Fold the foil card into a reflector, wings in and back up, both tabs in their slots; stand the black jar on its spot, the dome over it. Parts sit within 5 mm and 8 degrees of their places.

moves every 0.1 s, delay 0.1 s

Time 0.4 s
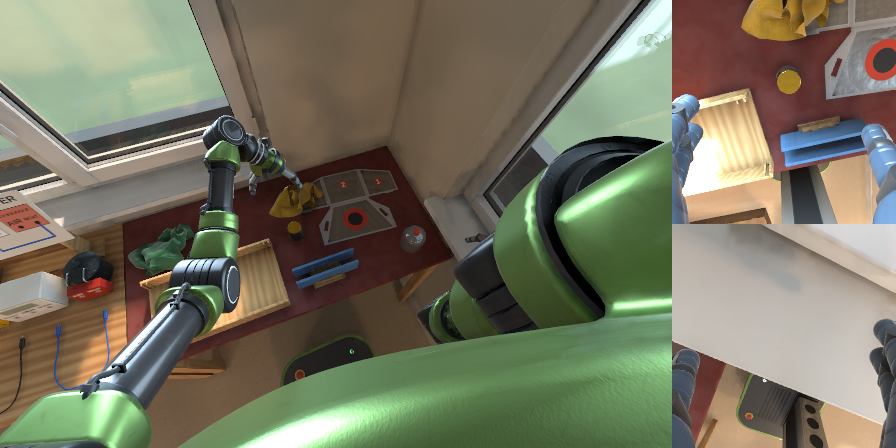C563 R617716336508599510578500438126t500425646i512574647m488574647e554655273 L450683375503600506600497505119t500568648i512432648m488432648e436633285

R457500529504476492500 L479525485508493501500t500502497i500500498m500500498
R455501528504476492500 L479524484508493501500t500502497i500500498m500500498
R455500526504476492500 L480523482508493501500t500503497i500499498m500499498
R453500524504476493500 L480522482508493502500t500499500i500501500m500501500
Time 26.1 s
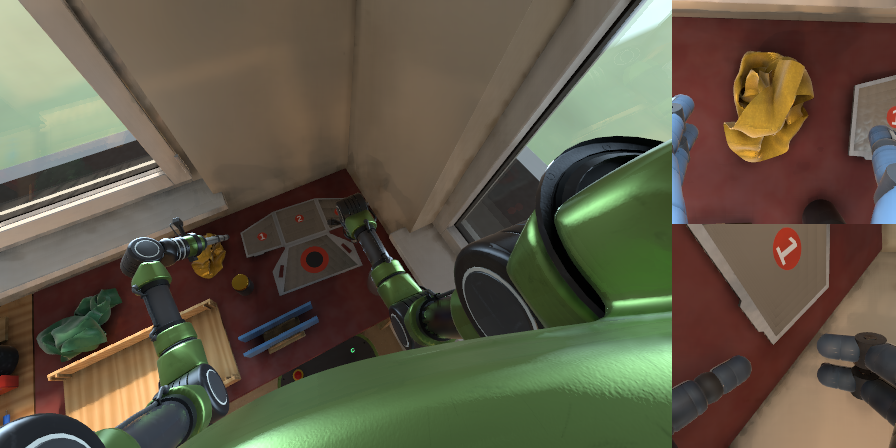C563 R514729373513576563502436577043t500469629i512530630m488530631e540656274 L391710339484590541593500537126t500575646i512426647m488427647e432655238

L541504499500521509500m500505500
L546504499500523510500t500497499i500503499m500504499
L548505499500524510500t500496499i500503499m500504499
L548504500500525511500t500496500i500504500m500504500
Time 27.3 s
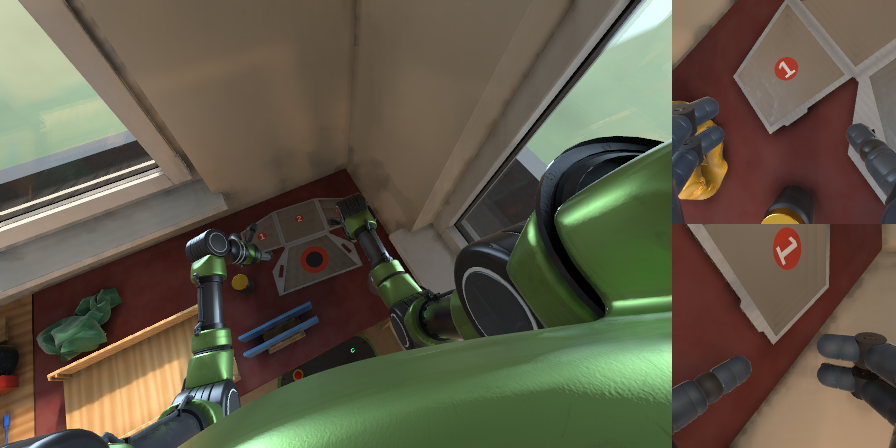C563 R514729373513576563502436577043t500469629i512530630m488530631e540656274 L432714340490586551589530467094t500557646i512445647m488447646e439656232

L547507500500524511500t500495500i500505500m500506500
L547508500500525510500t500495500i500505500m500506500
L546510499500525510500t500495500i500505500m500506499
L546511499500525510500t500495500i500505500m500505496
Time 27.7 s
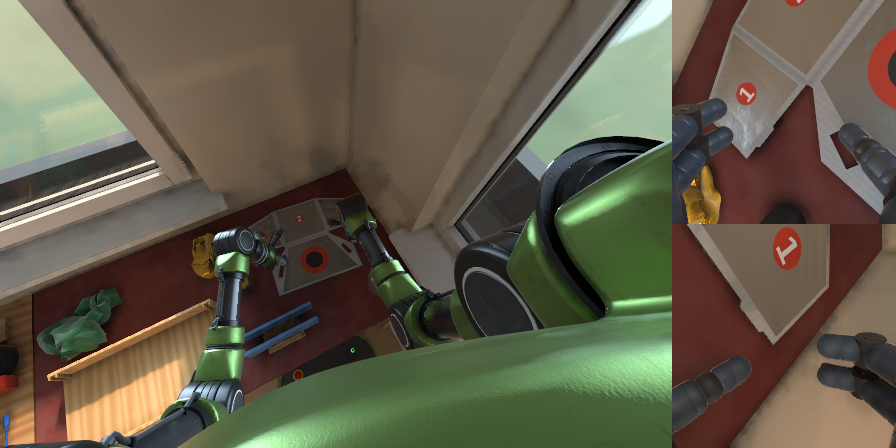C563 R514729373513576563502436577043t500469629i512530630m488530631e540656274 L446717340493585553573540445081t500551646i512450647m488454646e440656234

L545513500500525510500t500495500i500505500m500506494
L545514500500525510500t500495498i500505498m500505494
L544517500500524510500t500495496i500505496m500504493
L543519499500524511500t500495493i500506493m500504493
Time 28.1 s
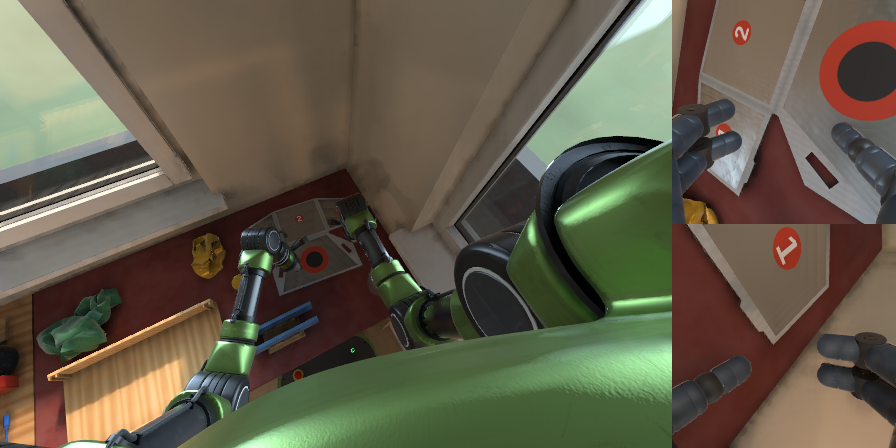C563 R514729373513576563502436577043t500469629i512530630m488530631e540656274 L460721340498584553552547428067t500544644i512457645m488462640e442655237

L543521500500524511500t500495493i500505493m500504493
L540521499500524510500t500496493i500504493m500504494
L529515499499518507500t500495493i500504493m500505496
L517509498t500495493i500504493m500505498
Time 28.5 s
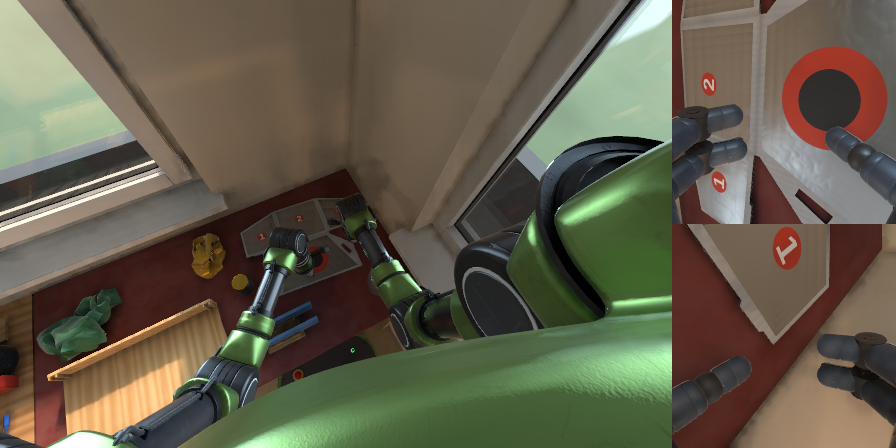C563 R514729373513576563502436577043t500469629i512530630m488530631e539656274 L473727340502584553526551418055t500538636i512464637m488468631e445654242

Lt500495495i500504495m500505500
Lt500495497i500505497m500505500
Lt500496499i500505499m500505500
Lt500496500i500505500m500505501
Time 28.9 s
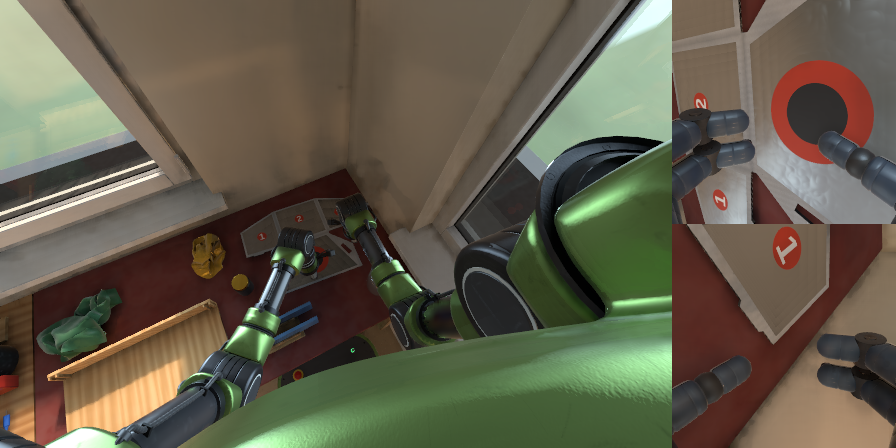C563 R514729373513576563502436577043t500469629i512530630m488530631e539656274 L476729340503585553520551416043t500531630i512470631m488474630e447654245

Lt500495500i500505500m500505500
Lt500495500i500505500m500505500
Lt500495500i500505500m500505500
Lt500495500i500505500m500505500
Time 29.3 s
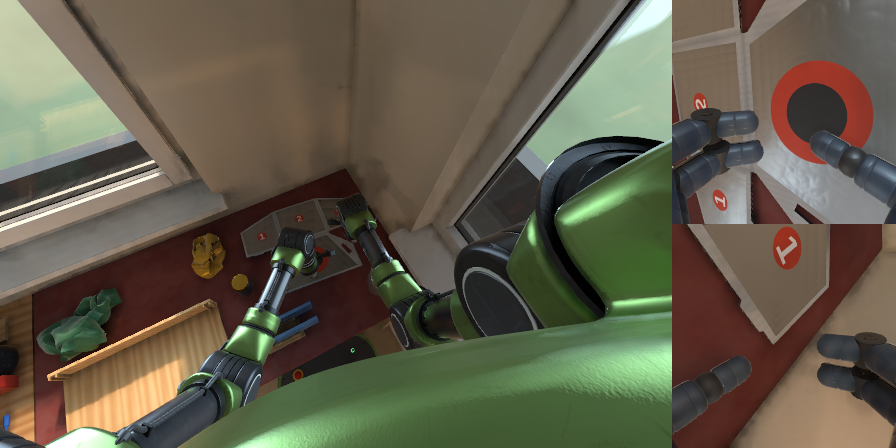C563 R514729373513576563502436577043t500469629i512530630m488530631e539656274 L476729340504585553520551416031t500526630i512476631m488480631e447654245

Lt500495500i500505500m500505500
Lt500495500i500505500m500505500
Lt500495500i500505500m500505500
Lt500495500i500505500m500505500
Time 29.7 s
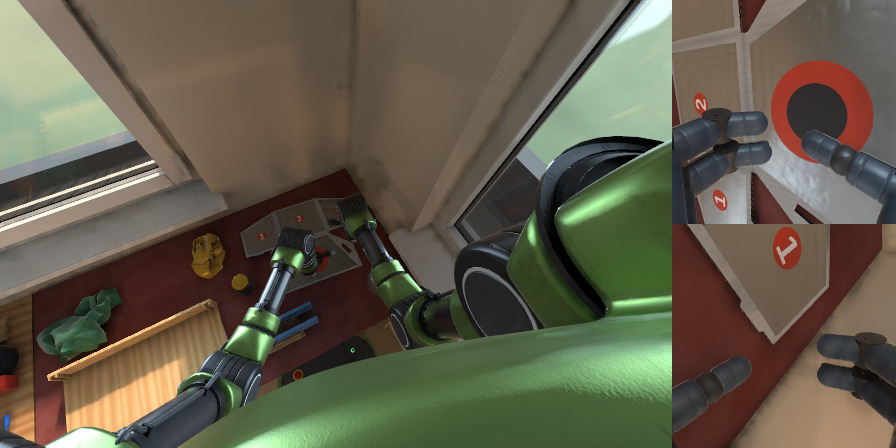C563 R514729373513576563502436577043t500469629i512530630m488530631e539656274 L476729340504585553520551416019t500520630i512482631m488486631e447654245

Lt500495500i500505500m500505500
Lt500495500i500505500m500505500
Lt500495500i500505500m500505500
Lt500495500i500505500m500505500
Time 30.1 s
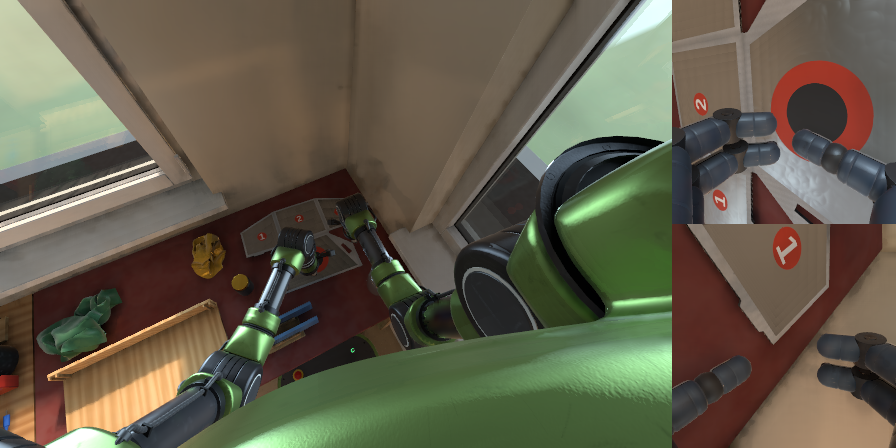C563 R514729373513576563502436577043t500469629i512530630m488530631e539656274 L476729340504585553520551416007t500513630i512487631m488491631e447654245

Lt500495500i500505500m500504500
L500506499t500495500i500505500
L500521499t500495500i500505500
L500533500t500495497i500503498m500504498
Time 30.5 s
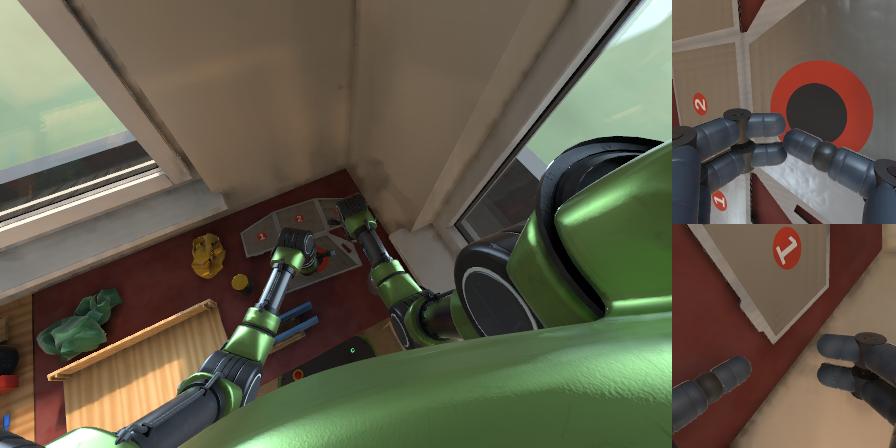C563 R514729373513576563502436577043t500469629i512530630m488530631e539656274 L476730340504585553520551416000t500507630i512493631m488496631e447654245

L499537499t500489492i500508495m500509495
L499535499t500486489i500511493m500511492
L499531497t500485487i500512492m500513491
L499525497t500490492i500508495m500509494
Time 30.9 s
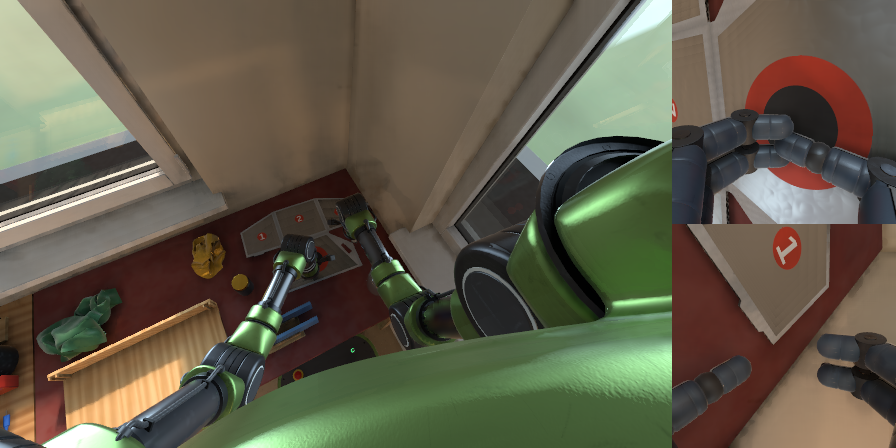C563 R514729373513576563502436577043t500469629i512530630m488530631e539656274 L476741340503585552520551416000t500502626i512498628m488498629e448653248

Lt500487489i500511493m500514493
Lt500490492i500509495m500512495
Lt500492495i500507496m500511497
Lt500494496i500506497m500508498
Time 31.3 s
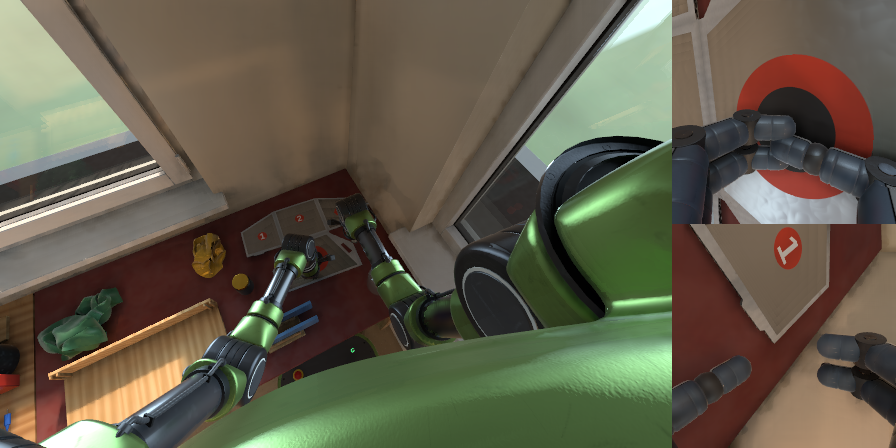C563 R514729374513576563502436577043t500469629i512530630m488530631e539656275 L476742342504586551520550416000t500500624i512498628m488498627e448652253

hold
hold
R497511506 Lt500492494i500508495m500510497
R495522512
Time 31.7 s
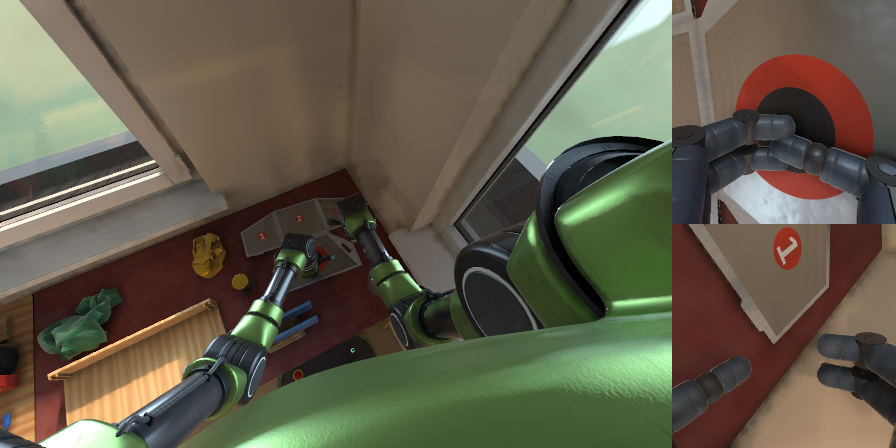C563 R514729374513576563502436577043t500469629i512530630m488530631e539656275 L476742342504586550520549415000t500500625i512498628m488497626e449652253

R494528516 Lt500491493
R494525516
R495516514
R495508514 Lt500490492i500509494m500512496
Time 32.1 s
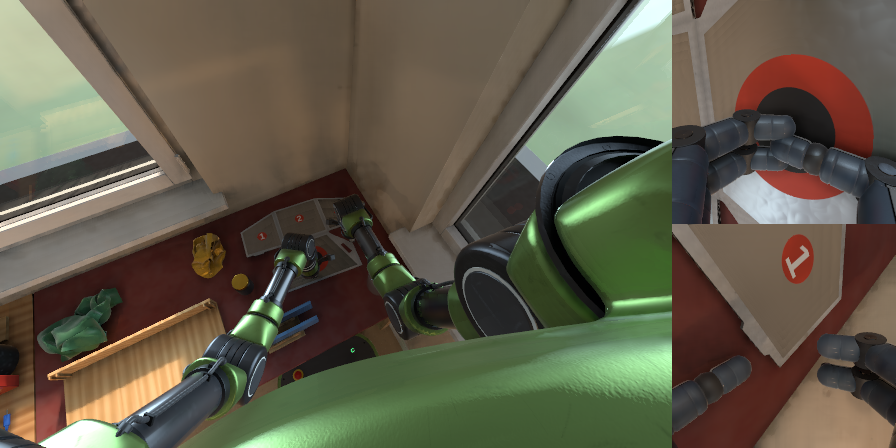C563 R512737378513576563502436577043t500469629i512530630m488530631e537655281 L476742341504586550520548415000t500500625i512498628m488497626e449652253

R494503514
R494500514
R495494512t500499501 Lt500489492i500510494
R496489509
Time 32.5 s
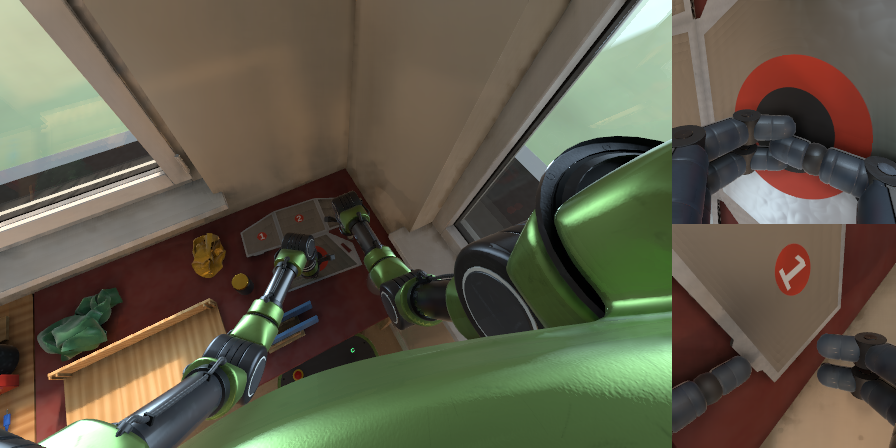C563 R511738382513577563502437577044t500469629i512530630m488530631e535654286 L476742342504586550520549415000t500500624i512498628m488497626e448652253

R500489500
R503492492
R504502489t500505499
R503510491
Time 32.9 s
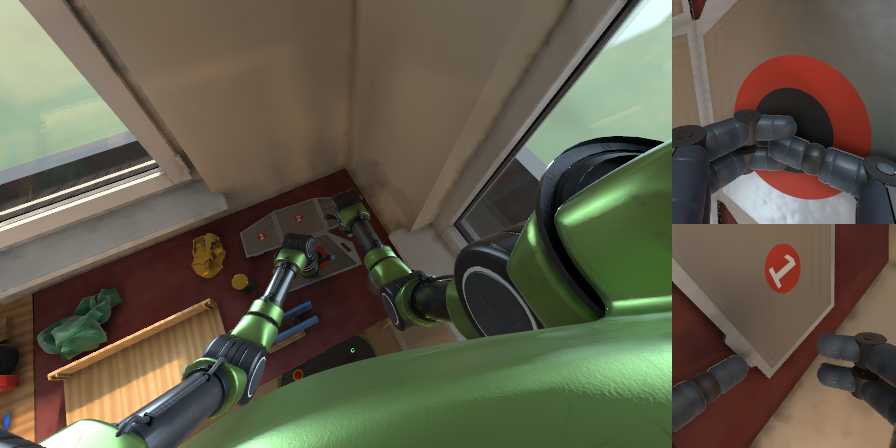C563 R511735381513577563502436577045t500468630i512530630m488530631e535654285 L476742342504586550520549415000t500499624i512499627m488497626e449652252

R501511498t500501500
R498508505
R496503510
R496501512
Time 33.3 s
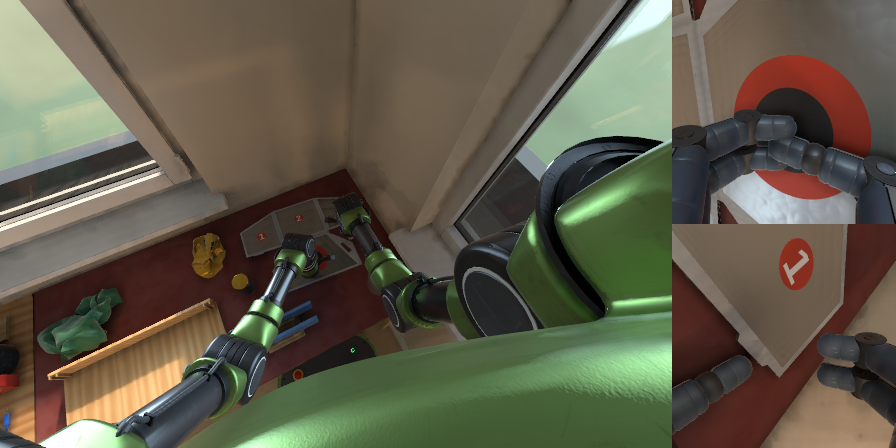C563 R511738381513576563502436577043t500470629i512530630m488530631e535654284 L476742342504586550520549415000t500499624i512499627m488497626e449652253

R497498510t500499500
R497493507t500498500
R496482505 Lt500491493i500509495
R493470503t500501500
